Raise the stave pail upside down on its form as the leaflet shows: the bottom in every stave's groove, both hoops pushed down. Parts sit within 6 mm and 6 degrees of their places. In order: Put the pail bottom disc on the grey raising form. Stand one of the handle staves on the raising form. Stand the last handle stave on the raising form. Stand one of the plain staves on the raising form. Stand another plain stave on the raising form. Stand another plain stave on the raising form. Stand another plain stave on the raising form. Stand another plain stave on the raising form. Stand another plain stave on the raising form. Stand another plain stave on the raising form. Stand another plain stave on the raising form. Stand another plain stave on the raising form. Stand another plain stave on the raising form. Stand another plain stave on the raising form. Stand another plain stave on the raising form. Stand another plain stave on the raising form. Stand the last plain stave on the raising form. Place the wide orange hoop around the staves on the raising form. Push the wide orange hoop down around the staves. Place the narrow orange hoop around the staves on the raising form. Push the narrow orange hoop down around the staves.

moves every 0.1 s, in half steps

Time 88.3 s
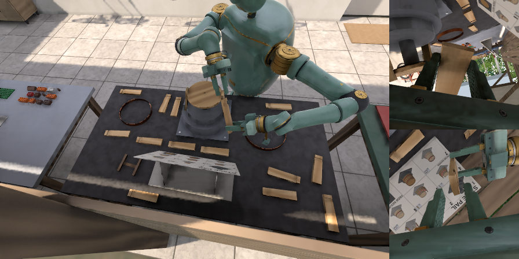C558 R519650385521572433579447469030e477650474 L527675363420552530444454431042e640645367

R508520483
R507518486
R507512490
R504506494
R501504497
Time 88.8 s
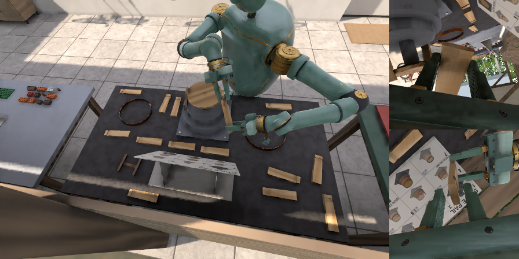C558 R521654382521571433580448470030e479652472 L527675363420552530444454431042e640645367

hold
hold
R500498500500500500470
hold
R501498502
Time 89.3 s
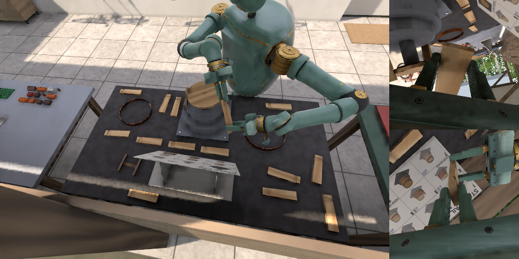C558 R521654381521572433580448470011e479652472 L527675363420552530444454431042e640645367

hold
hold
hold
L503500501500500500514
hold
L501498502
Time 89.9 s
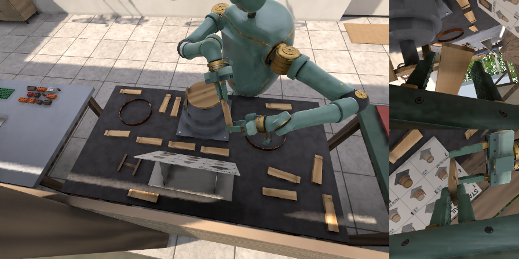C558 R521654382521572433580448470011e479652472 L527675363420552530444454431056e640645367

hold
L507494497
L521486493
R493502503501500502500 L533486485498494495500
R480506509502498504500 L539494474493486485500
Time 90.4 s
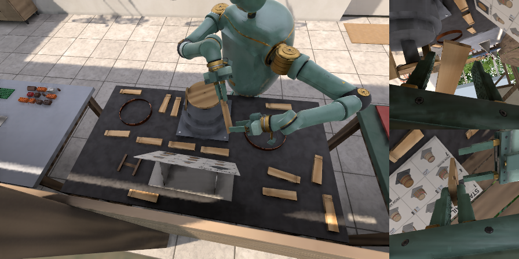C558 R520655382521572434581449470011e479652473 L532673360421555527445455430056e643645369

R458510515508496507500 L546510457491482475500
R434514515516492515500 L556530439492478468500
R421516514518490520500 L560542429492476468500
R416516514519488522500 L562548424493478470500e504496505
R416516514519488522500 L561550426497480473500
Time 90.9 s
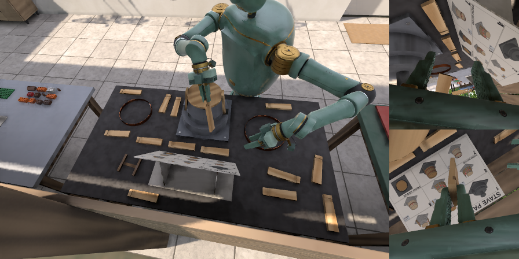C558 R500659386514584447590467472011e475648476 L547683343435575508449464422056e647643373

R414516515519486522500 L559552427497480475500
R418514517518484520500 L560554429497480475500
R418514522518484520500 L559554432497482475500
R421516529521482521500 L560556433499482474500
R425520538525478522500 L560558433501480473500
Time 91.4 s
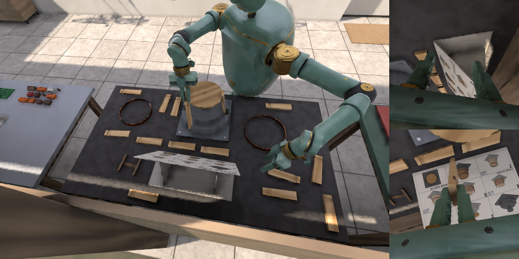C558 R478664392504594465598490484011e473643477 L564697324453588498456475414056e645641371

R438522548527474521500 L561558435500480471500
R455526556527472521500 L561560437500480471500
R474528560528470518500 L561562441504478470500
R494530560529470515500 L563564445505476467500
R507528549525474513500 L560566453507474466500
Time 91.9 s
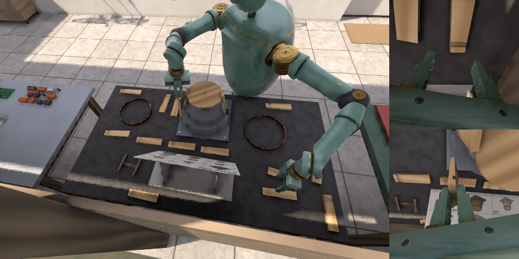C558 R470672407494599489599507511011e470642481 L580714308480598495470489405056e638642365

R515526537522478510500 L552566463509474463500
R519520527516484506500 L538556476509476467500
R517516514508492503500 L519538489506484480500
R512508508 L508522499501492488500
R508502503 L503508501
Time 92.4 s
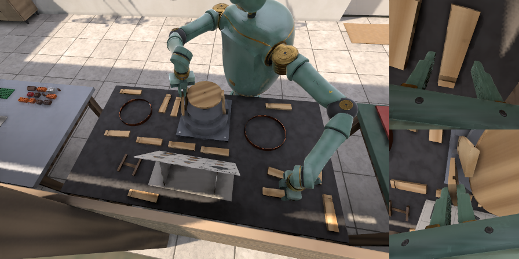C558 R473676412490599498597510521011e469642482 L587725304500600499484499401056e628646359

hold
L500500500500500500500
hold
hold
R510506502501500497500 L498510501
R519512502 L497522499502502499500
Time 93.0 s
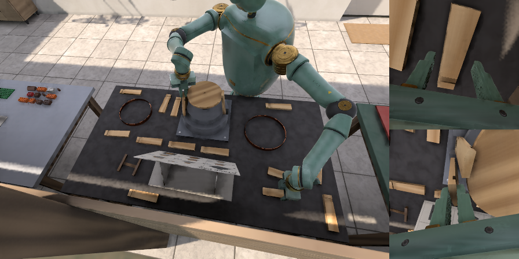C558 R475677412491600498597509521011e469643482 L587727304501600499484499401056e627647359

R520512504501500497500 L498530501
R515508504 L498532501
R511504506 L500526500
R509502505499502503500 L501520502
R508502503 L499514503
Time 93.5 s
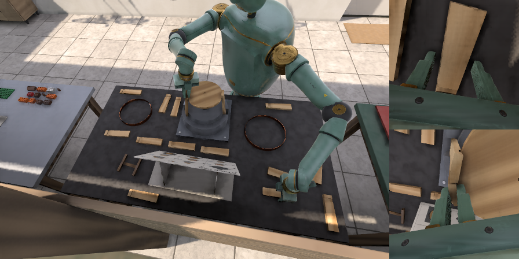C558 R478679412490600498597510520011e469644482 L587734304501600500483500401056e624649358

R506502504499500503500 L500508500
L500504500
hold
hold
hold
R501500502500500500514 L503498501500500500473
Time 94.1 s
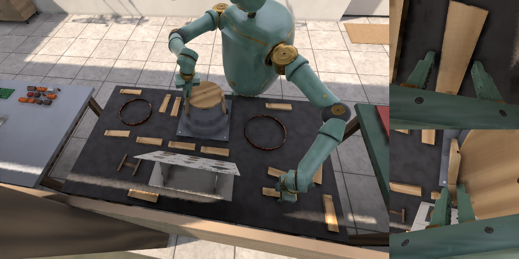C558 R479679413489599497597511520011e469644482 L587735303501600500483500401056e623650357

R501500502500500500512
hold
hold
R503490501 L500490500
R503476501 L500474500
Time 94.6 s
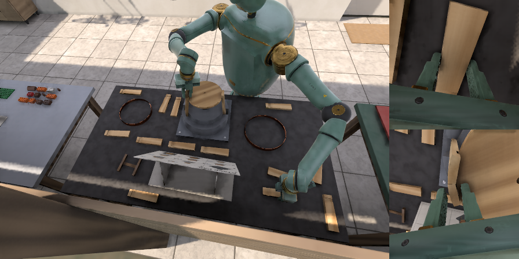C558 R479679413489599497597511520023e469643482 L587735303501600500483500401040e624650357

R504470500499502498507 L495454504499502507500
R504474500 L484436509495508518500
R506472499497506493500 L470424520493514527500
R506458493494512487500e501490502 L453420532493518534500e553476531
R507448486491516484500e506476495 L439420545494518536500e547484531
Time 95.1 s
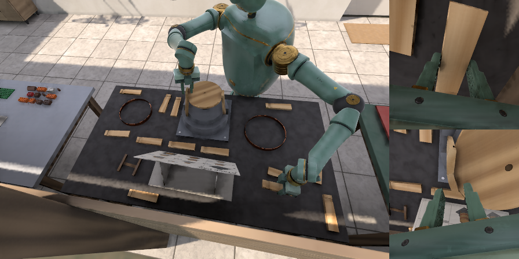C558 R480670412495600495599506515030e469638482 L580718307483598496475492404040e634643363

R511446480490518483500 L431426551496518535500e541492528
R513442476488518483500 L431434556498516534500e530492522
R514444474488516483500 L428440559499516531500e523498518
R513446470488516483500 L426442560500514529500e514500511
R515448469486516484500 L424444561500514529500
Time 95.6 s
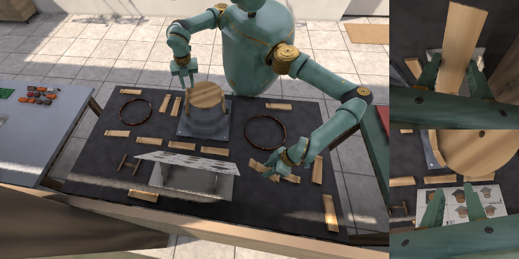C558 R483655405509598485600491499030e473630479 L561700322455589497465479408040e642642368

R519448469486516484500 L423446563500514529500
R521448469484518485500 L424448565502514528500
R525452467484518485500 L425450567503514525500
R528456465483518486500 L422450566503512525500
R529466467483520486500 L422452566503512525500
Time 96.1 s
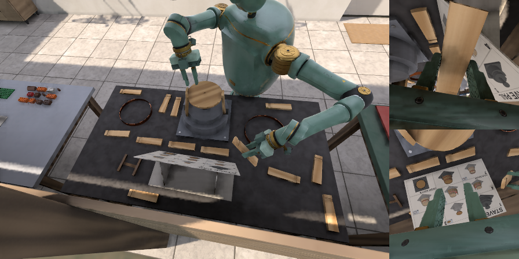C558 R489642396519593469596475485030e477625476 L540686339435576504460471413040e642642368

R526478471483518486500 L425452567503512525500
R525488473483516488500 L424452570503512525500
R522496477486514489500 L423452568503514527500
R517502479487512491500 L425452567505514526500
R514508483488510492500 L426450569505512526500
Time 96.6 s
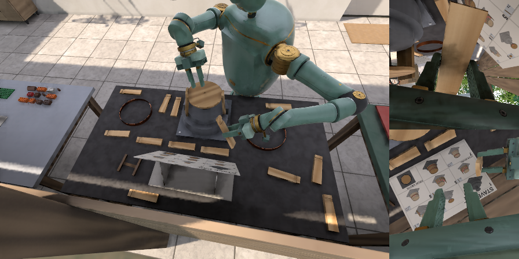C558 R495640388523586454589462475030e477629476 L520674357420559515458464417040e635643363

R509508487490508493500 L427448566507512525500
R507510490493508494500 L430446565507514525500
R505508491495506498500 L443454554505510522500
R502506495 L460468538503506512500
R504502498497500499500 L477480522
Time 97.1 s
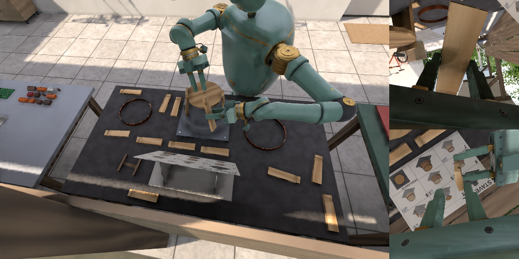C558 R497642385523582448586458472030e475633476 L504662372413542525457460419040e624644357

hold
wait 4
L501500502
hold
hold
hold
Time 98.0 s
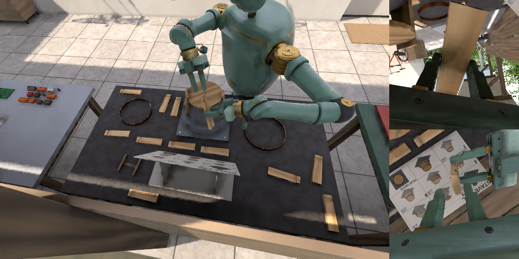C558 R497642385524581447586457473030e475634476 L503661373413542526457460419040e622644357

B499501504
B499502516
L503498501 B498503533
B496505549
B495506559
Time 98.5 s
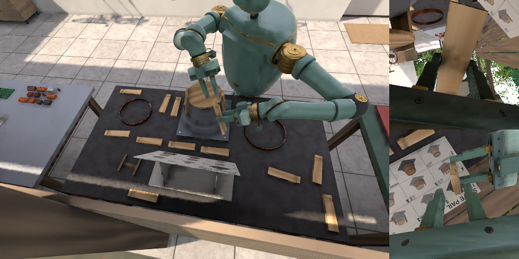C558 R511642376530581450589457483030e479634466 L519661364411542515467460415040e636644361

B496506563
B496505561
B496505554
B497504541
B498502525
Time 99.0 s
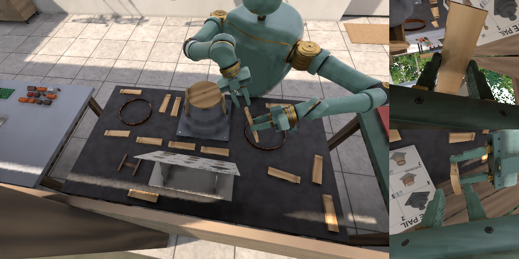C558 R539642364539582457590457500030e489634445 L548661354409542498484460410040e665644374

hold
hold
hold
hold
hold
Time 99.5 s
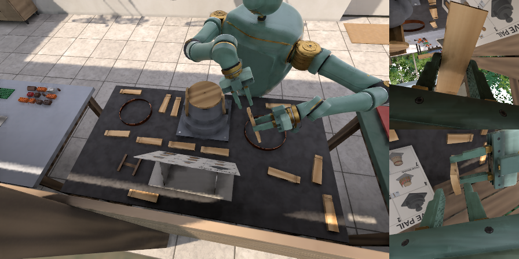C558 R539642364539581457590457501030e490634444 L549661354409542497484460410040e667644375

hold
hold
hold
hold
R507508497
R513516494499498503500
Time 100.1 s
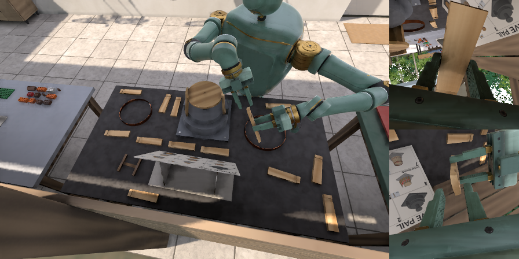C558 R540643363539581457590457501030e491634443 L548661354409542497484460410040e667644375

R514520492
R512518492
R508514494
R505508498
hold
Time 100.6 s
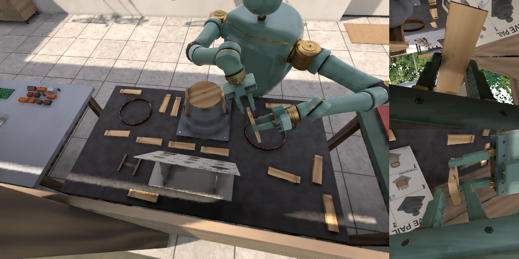C558 R542647361538582457591458502030e493636442 L548661354409542497484460410040e667644375

R502500499
R500500500498500501470
hold
hold
hold
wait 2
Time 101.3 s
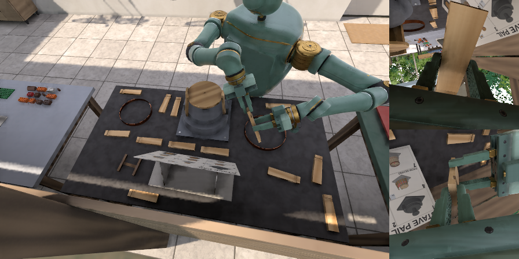C558 R542648361538582457591459502011e493637442 L548661354409542497484460410040e667644375

L501498502500500500516
hold
hold
hold
L509496500
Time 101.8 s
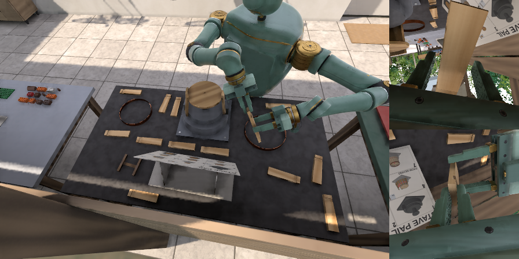C558 R542648361538582457591459502011e493637442 L549661354409542497484460410056e667644375

L523488503
R497500503 L532488499492500497500
R489502509502498499500 L535494491481502491500
R472508515502496504500 L540504477469502485500
R452514520502494510500 L550516460458502480500
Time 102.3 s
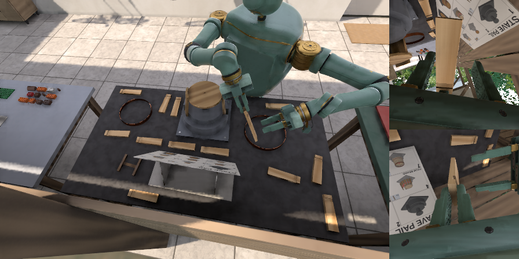C558 R538649363537583458592460504011e490638443 L558660350413548490480446418056e673643380

R437518522502492514500 L561528446452504476500
R433518522503490516500 L568538436455506472500
R432518520504488518500 L568544432461508472500
R429516519505488520500 L569546429466508474500
R429516519505488520500 L567548430471508474500
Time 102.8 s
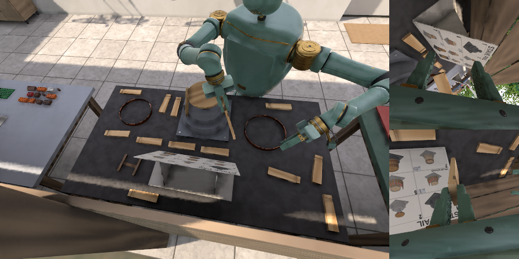C558 R519654369527589464596476512011e482639448 L577672332425561475459427445056e677642386

R428516521504486518500 L570550431472508473500
R430516525506486517500 L568550432474510472500
R431516527506488517500 L569550434474510472500
R434518528506488517500 L570552435477510473500
R435520532507486516500 L570552435480510472500
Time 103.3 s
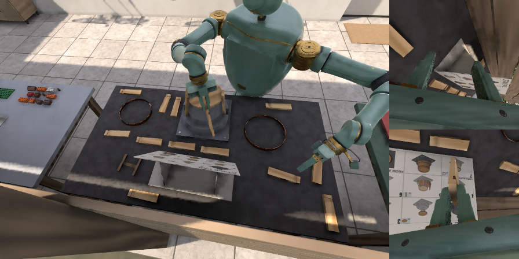C558 R500659376517594471597490524011e474640453 L596686314439572467436431467056e678642386

R437520535508484518500 L568554436482512471500
R438522537508484518500 L569556438482512471500
R440524542509484516500 L569556440481514469500
R445524547511484515500 L572556441483514468500
R450528549512482517500 L570558442487516466500
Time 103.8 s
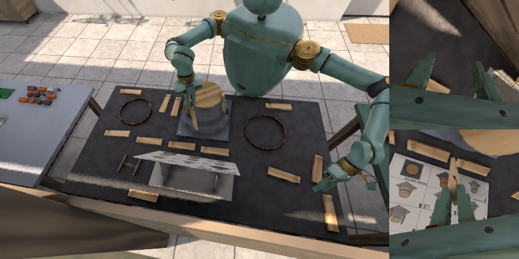C558 R484666387506598480592502538011e467642461 L615701297457582462415449487056e674644381

R458532552515482518500 L569560444488518464500
R465532553515482518500 L570564446488520459500
R475530551516480515500 L569564449491522456500
R486528542514484511500 L560562458493524455500e456516465
R496524530511488510500 L548556470495524456500
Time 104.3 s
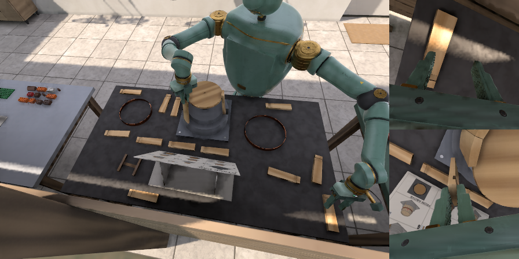C558 R477674399494600492584509554011e461644468 L633718284482591462402485510056e664649373

R504518523510492507500 L532540479497520464500
R506510513503496503500 L517530490498514477500
R505504506 L506518495499506487500
L502506499499502494500
hold
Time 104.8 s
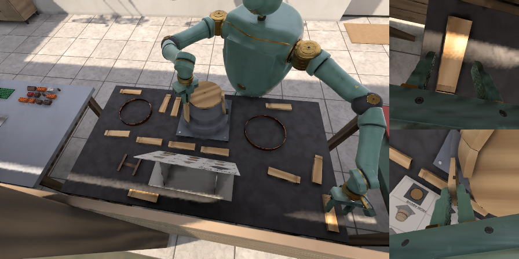C558 R478676401492600495582510557011e460645469 L636724282493593463402501519056e658652369

hold
hold
hold
R509506505 L501512502
R517510508499498498500 L501524502
R516510510 L500530500
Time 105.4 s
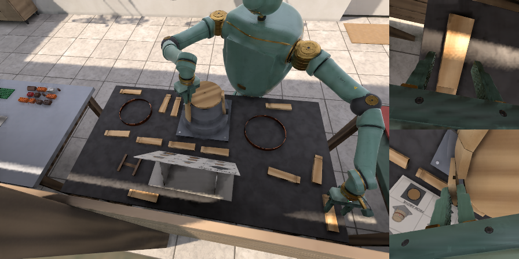C558 R480678402492600494582510557011e460645470 L636727282494593463402501519056e657653369

R511508510502500499500 L498530501
R510506508 L499528503
R508502507499502503500 L501522502
R505500506497502503500 L500514500
R504500505497500503500 L500508500
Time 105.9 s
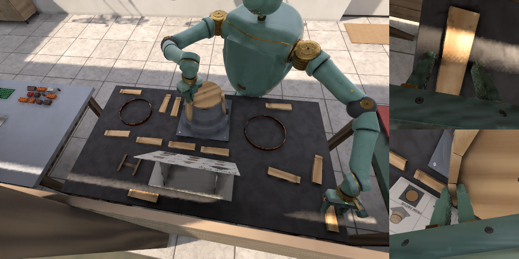C558 R482679404491599493582511556011e459646471 L636734282493593463402501519056e655656368

R503502503
hold
R501500502
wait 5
L501498502
hold
hold
hold
R501500502502500499514 L500498500500500500473
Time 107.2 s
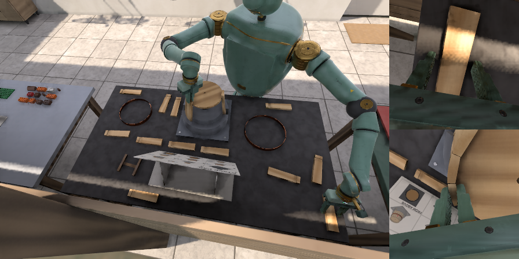C558 R482679404490599493582512556011e459646471 L636734282494593463402501519056e655656368

R501500502502500499512
hold
hold
R501490502 L501490502
R502476504 L501476502
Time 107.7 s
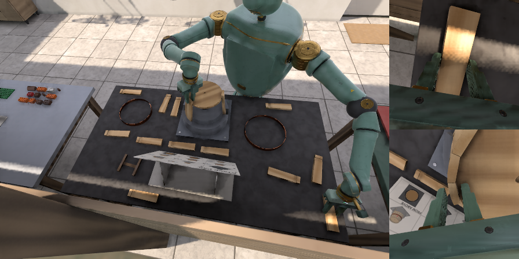C558 R482678404490599494582511556023e459645471 L636733282494593463402501519040e655655368

R507466501496508500507 L495458509503498503500
R511464495490520502500 L484442523511496506500
R520466486485530505500 L470434540521496508500
R533468476481538506500 L453438556526494510500
R548470465477544504500 L440444567527494512500
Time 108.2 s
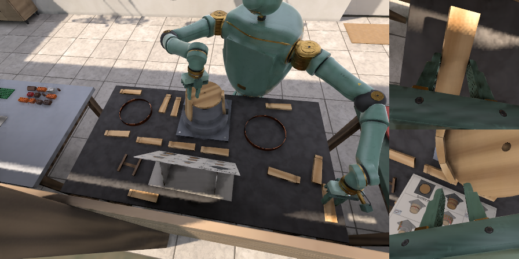C558 R488669400484598485593520532030e460637469 L628718292489596476401492514040e660649370

R560470462474544501500 L436450571525494513500
R570472460473542499500 L432456573523496512500
R577474461474540496500 L432458573522496510500
R580476464473538493500 L430458573522496510500
R584476466472536491500e546476461 L427458572522496510500
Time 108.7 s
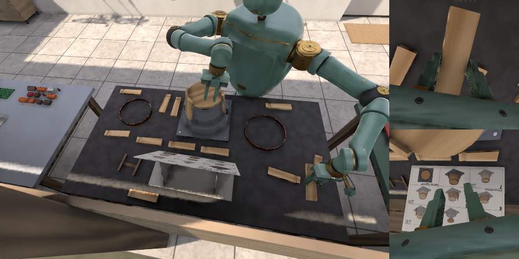C558 R508662389478592468597519489030e470627459 L610706311480598495402480506040e663646372

R585476470474536490500e551476462 L427458571520496511500
R587478474475534487500 L426460569520496511500
R589480477473534484500 L425460567520496511500
R589478479470534483500 L423458568520496511500e483488488
R587480483469534481500 L422456566521494512500
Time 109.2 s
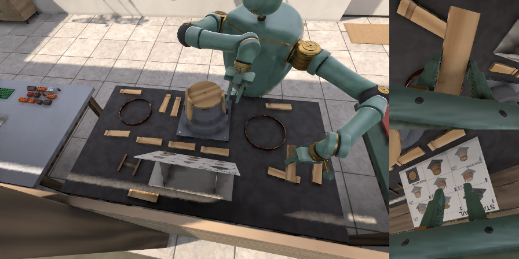C558 R533656382477585453589499455030e485620450 L590695328471595511404471497040e661644370

R584482486470532478500 L423454563521494512500
R579486486471532476500 L423454563521496512500
R571488487472532473500 L422452562518496511500
R560492488472530473500 L422452562519496513500
R551496488473530470500 L422450562519496513500
